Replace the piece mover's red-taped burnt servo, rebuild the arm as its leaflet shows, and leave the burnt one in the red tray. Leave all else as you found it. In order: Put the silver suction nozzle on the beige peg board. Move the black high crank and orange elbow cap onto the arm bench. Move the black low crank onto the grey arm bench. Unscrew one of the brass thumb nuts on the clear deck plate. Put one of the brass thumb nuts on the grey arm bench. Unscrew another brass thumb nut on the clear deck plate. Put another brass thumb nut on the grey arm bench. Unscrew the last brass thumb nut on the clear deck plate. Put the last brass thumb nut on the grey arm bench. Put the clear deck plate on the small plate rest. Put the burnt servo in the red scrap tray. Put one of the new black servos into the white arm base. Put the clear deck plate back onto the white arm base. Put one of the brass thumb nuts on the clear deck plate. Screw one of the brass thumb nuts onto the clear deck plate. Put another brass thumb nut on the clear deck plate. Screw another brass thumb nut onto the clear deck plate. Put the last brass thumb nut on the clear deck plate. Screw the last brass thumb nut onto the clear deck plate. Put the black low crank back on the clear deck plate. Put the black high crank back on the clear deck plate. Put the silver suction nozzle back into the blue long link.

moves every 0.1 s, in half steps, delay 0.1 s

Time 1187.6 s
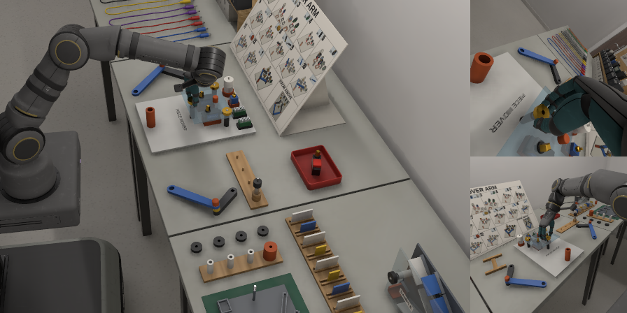C544 R475763571500600500467500594018t512523605i517554605m504552606e409708547

R500506500
R500506500
R500506500
R500506498
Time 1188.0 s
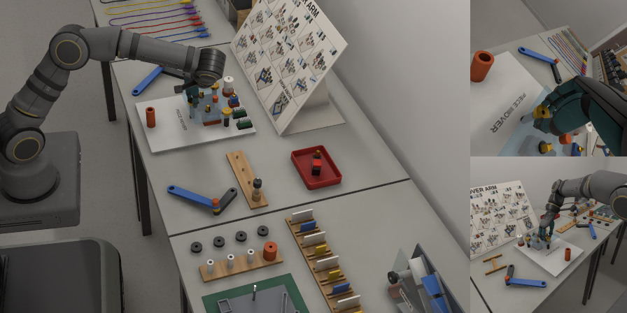C544 R475764571500600500467500594018t512523605i517554605m504552606e409708547

R500506498
R500506498
hold
R500498500
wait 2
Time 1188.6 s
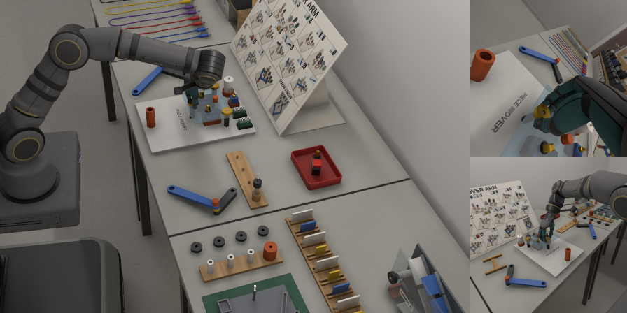C544 R475765571500600500467500594018t512523605i517554605m504552605e409708547

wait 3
R500500498500504500500
R502502500500520500500
R502502500500536500500
R502502500500550500500
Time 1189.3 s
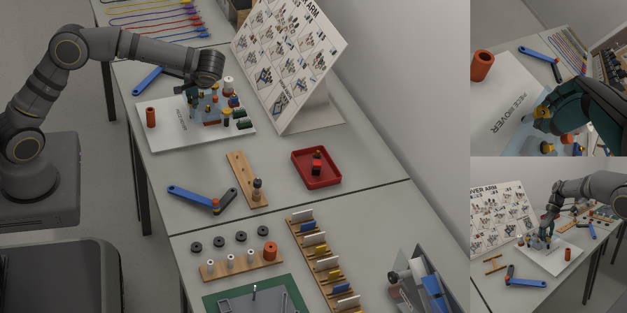C544 R475765571500600500469500595018t512523605i517554605m504552605e409708547

R500502498500558500500
R502502498500562500500t504519494i500487496
R502502498500562500500
R502500498500562500500
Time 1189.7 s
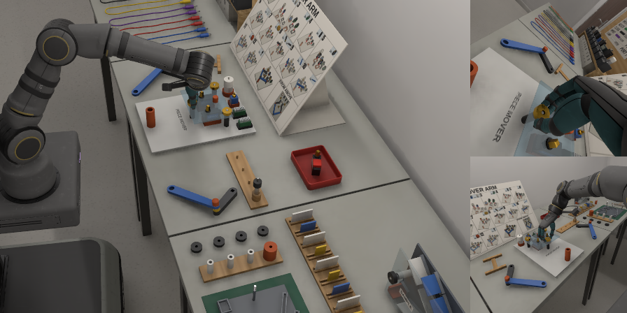C544 R475765571500600500496500600018t512523605i517554605m504552605e403703545

R502500498500562500500
R502500498500564500500
R500502498500564500500
R500502500500564500500
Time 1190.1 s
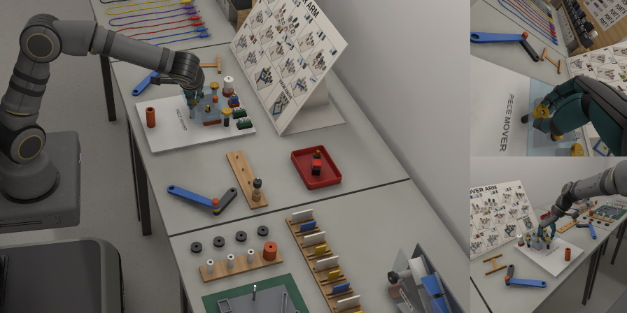C544 R475765571500600500529500596018t513523605i518554605m504552605e395699542

R500502500500562500500
R500500500500562500500
R500500500500562500500
R500502500500562500500
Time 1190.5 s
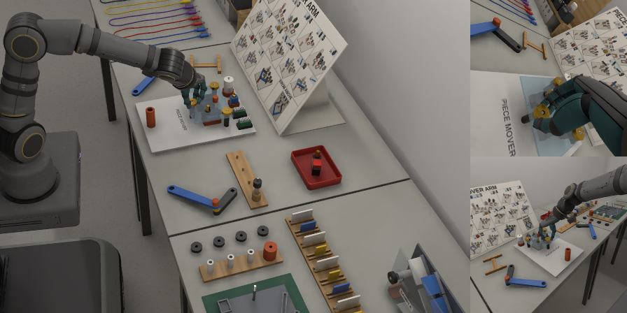C544 R475765571500600500562500578018t512523605i518554605m504552605e387696537

R500502500500564500500m500495497
R500502500500564500500
R502502500500564498500
R500502500500562498500
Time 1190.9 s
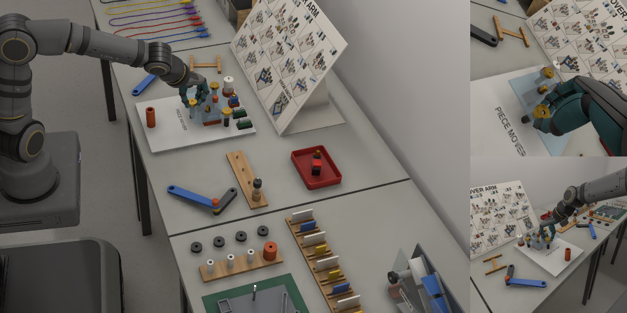C544 R475765571499600500582501557018t512523605i518554605m504552605e384695534

R500502500500562498500
R502500500500562500500
R502500500500564500500
R502500500498564500500
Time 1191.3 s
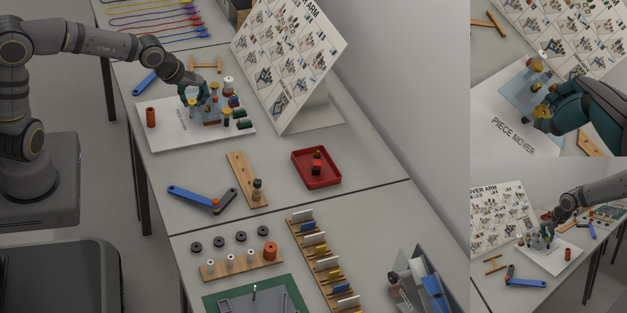C544 R475765571500600501597500523018t512523605i518554605m504552605e382695532

R502500500498564498500e498504540
R502500500498564498500t506519494m500495498
R502500500498564498500
R502500500498564500500
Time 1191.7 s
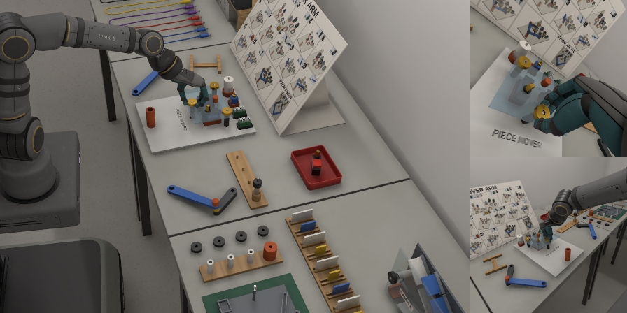C544 R475765571500600501600500494017t512523605i518554605m504552605e382695536

R502500502498564500500
R502500502498564500500
R502502502500564500500
R502502500500564500500
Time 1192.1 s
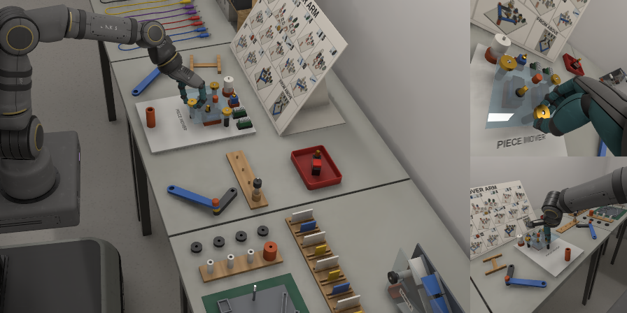C544 R475765571500600500592500462018t512523605i518554605m504552605e381697546

R502502500500564500500
R502502502498564500500
R502502502498564500500
R502502502500560500500
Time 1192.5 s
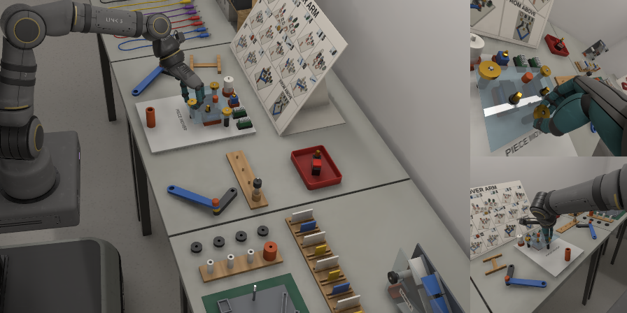C544 R475765570500600500575500434018t512523605i518554605m504551605e383701556

R502502502500554502500
R502502502500538502500
hold
hold
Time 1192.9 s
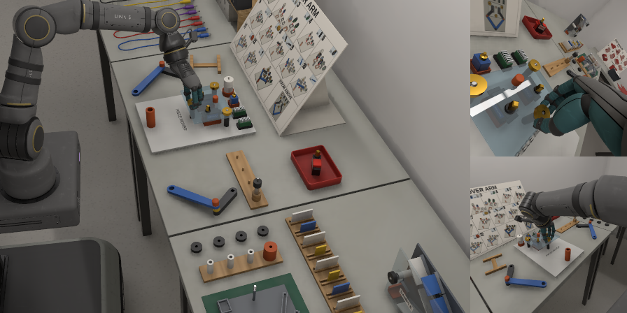C544 R475765571501600500552500415018t512523605i518554605m504552605e386706563

hold
hold
R502500500500500500500
hold
hold
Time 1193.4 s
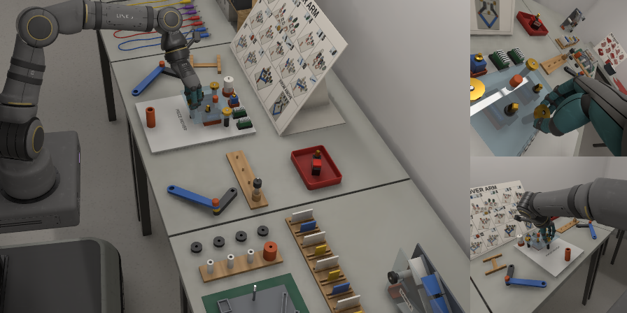C544 R475765571500600500549500413018t512523605i518554606m504552605e387707564

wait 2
Rt503510498i499493499m500498500
Rt500501500i500499500m500499500
Rt500499500i500501500m500501500
Rt500498500i500501500m500502500
Rt501498500i500502500
Rt501498500i500503500m500503500
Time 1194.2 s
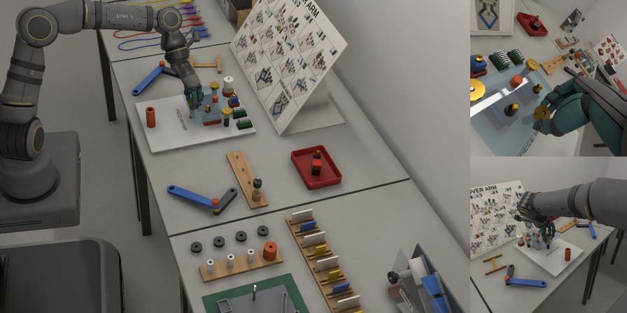C544 R475765571501600500549500413021t511521605i518556606m503554605e387707564

Rt501493499i500509499m500510499
Rt500494499i500507499
Rt500496500m500507500
hold
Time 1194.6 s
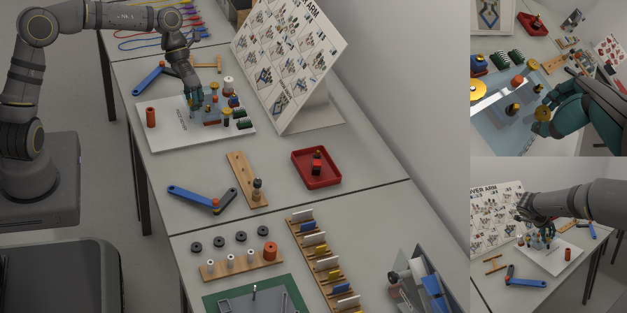C544 R475765571501600500549500413034t512516604i518562605m503561605e387707564

R500496498
R500488498
R500482498500490500500
R500480498500476500500
